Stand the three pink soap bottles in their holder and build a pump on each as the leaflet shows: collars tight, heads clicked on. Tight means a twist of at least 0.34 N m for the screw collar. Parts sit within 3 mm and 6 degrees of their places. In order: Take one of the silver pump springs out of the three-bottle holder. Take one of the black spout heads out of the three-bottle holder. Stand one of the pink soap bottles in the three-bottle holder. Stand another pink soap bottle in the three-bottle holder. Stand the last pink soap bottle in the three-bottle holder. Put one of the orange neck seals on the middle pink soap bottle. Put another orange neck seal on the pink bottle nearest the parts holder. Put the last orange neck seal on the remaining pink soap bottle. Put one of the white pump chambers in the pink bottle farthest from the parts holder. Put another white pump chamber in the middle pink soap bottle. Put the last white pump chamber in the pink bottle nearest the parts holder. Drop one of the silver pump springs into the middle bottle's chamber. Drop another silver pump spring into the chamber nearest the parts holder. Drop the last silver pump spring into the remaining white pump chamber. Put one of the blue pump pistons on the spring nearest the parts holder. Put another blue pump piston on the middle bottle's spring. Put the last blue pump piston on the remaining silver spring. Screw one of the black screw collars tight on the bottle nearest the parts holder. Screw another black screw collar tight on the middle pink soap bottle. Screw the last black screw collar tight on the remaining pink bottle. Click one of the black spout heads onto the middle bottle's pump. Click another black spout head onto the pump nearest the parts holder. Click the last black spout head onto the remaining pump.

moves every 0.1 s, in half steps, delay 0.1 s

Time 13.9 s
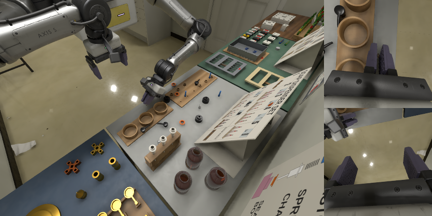C551 R453578361499600502428501431094e391539310 L471638373446573457440502580009e549595458

L490522514
L498508504
hold
hold
hold
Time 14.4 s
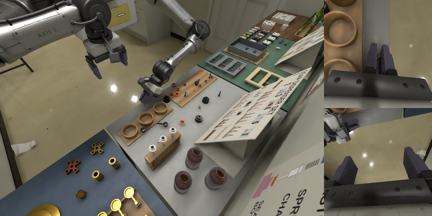C551 R454578361499600502428501431094e391538310 L471640374446573458441502581009e548596459

L500504500
L500508500
L500510500
L500510500
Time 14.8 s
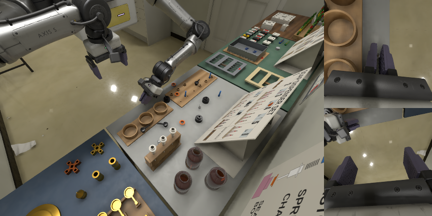C551 R454578361499600502428501431094e391538310 L471641374446573458441502581009e548597459

L500510500
L500510500
L500510500
L500510500
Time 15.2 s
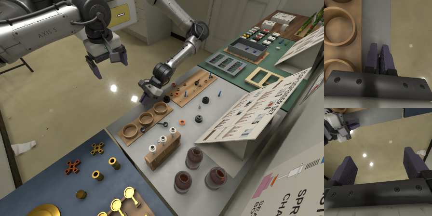C551 R454578361499600502428501431094e391538310 L471644374446573458441502581009e547598459

hold
L500504500
L500500500
hold
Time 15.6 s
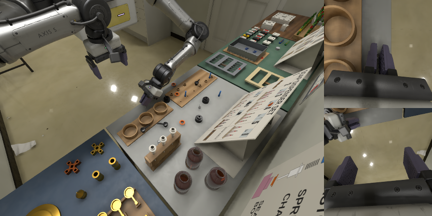C551 R454578361499600502428501431094e391538310 L471644374446573458441502581009e547598459

hold
hold
hold
hold
L500500502500500500510
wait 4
